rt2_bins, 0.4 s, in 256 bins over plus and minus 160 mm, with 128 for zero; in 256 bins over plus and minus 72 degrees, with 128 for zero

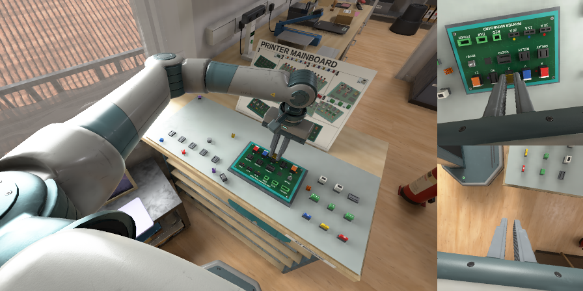R 343 -341 1087, 0 0 -100, 99 -16 0, 13. L 554 32 903, 0 0 -100, 16 99 0, 15. Base. Camera 123 32 1425, 56 28 -78, 45 -90 0

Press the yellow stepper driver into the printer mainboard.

0 128 128 128 128 128 128 229 127 127 121 128 128 128 255 128 128 128
